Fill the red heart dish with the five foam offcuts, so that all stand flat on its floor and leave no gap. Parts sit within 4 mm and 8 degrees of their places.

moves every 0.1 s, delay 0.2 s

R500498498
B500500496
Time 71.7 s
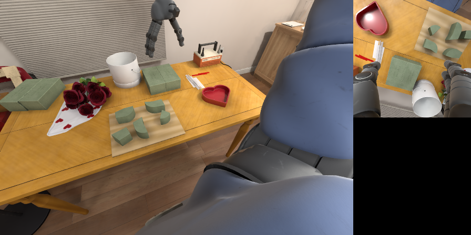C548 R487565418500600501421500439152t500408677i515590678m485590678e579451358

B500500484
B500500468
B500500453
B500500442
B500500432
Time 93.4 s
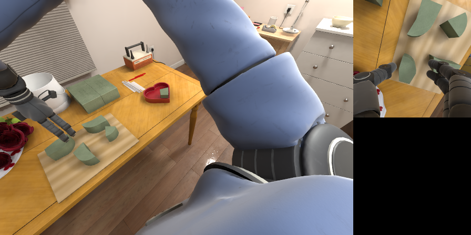C548 R377616331501600500592500460077t500449677i515549678m485549678e470482365

R497513497500498501500e494510502
R500508498
hold
hold
hold
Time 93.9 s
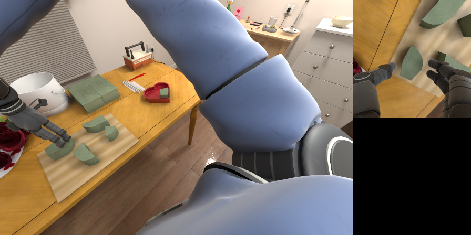C548 R372622326500600500596500473077t500449677i515549678m485549678e463485361

hold
hold
R500499500
hold
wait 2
R500503499
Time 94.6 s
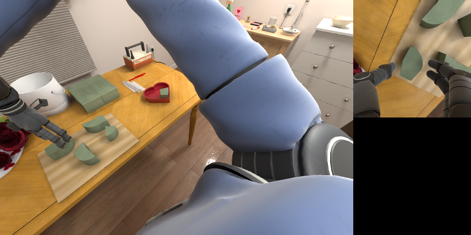C548 R372622327499600500596501472077t500449677i515549678m485549678e464485362

R500508499
R500514499
R500516499499500500500
R500514498
R500510499
hold
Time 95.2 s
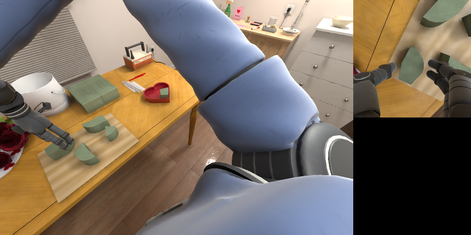C548 R372627327500600500596500472077t500449677i515549678m485549678e462489363

hold
R500499498t500504500i500496500m500496500
Rt500505500i500495500m500495500
Rt500505500i500495500m500495500
Rt500505500i500495500m500495500
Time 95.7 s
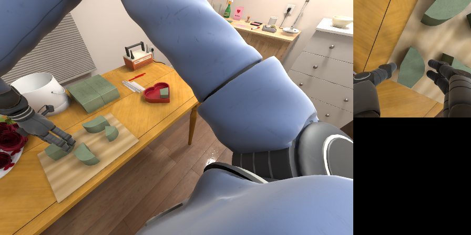C548 R372630327500600499596500472076t500450677i515549678m485549678e461491364

Rt500505500i500495500m500495500
Rt500505500i500495500m500495500
Rt500505500i500495500m500495500
Rt500505500i500495500m500495500
Rt500501500i500500501m500499500
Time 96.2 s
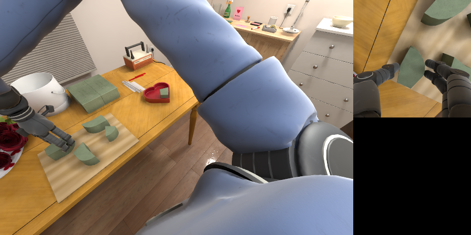C548 R372630327500600499596500472062t500457677i515542678m485542678e461491364

Rt500504499i500498499m500498499
Rt500508498i500495499m500495499
Rt500511498i500492499m500492499
R500498499t500510498i500492499m500492499
R500492499t500510498m500491499
R500484499i500492498
R500472499e506483494
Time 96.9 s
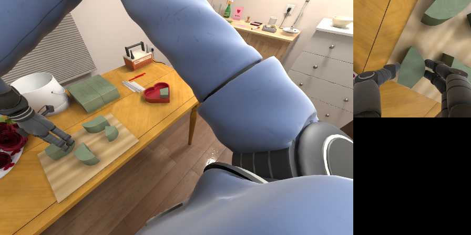C548 R372630327500600499596500472055t500461676i515539678m485539678e461491364

R500465499
R500468498
R500479499
R499489499
R499496499
